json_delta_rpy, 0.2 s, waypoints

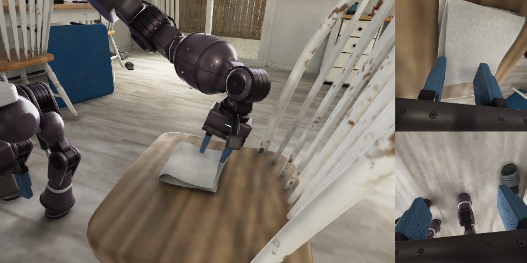R 546 -220 533, 0 0 -100, 0 -100 0, 94. L 809 109 524, -31 -3 -95, -95 -11 31, 41. Camera 932 -378 836, -29 83 -47, 94 35 5

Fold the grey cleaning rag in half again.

{"right": {"position": {"x": -0.1, "y": 0.3, "z": 0.1}}, "left": {"position": {"x": -17.2, "y": 7.2, "z": 24.1}, "rotation": {"roll": 0.0, "pitch": -1.8, "yaw": 0.0}, "grip": 0.55}}
